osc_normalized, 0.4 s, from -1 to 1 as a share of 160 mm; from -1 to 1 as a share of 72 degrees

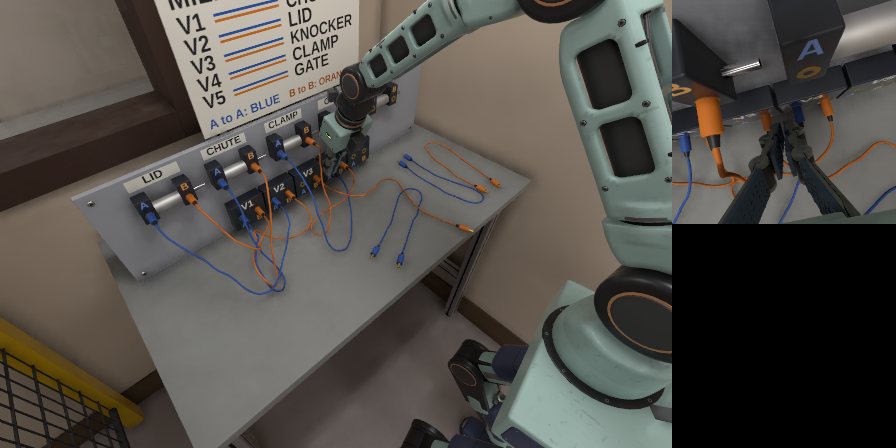R 652 -130 896, 40 -7 -92, -17 -99 0, 4. Camera 179 384 1420, 46 -51 -72, -77 -64 -4

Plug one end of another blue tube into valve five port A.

[-0.243, -0.015, 0.356, 0.000, 0.000, 0.000, 0.90]
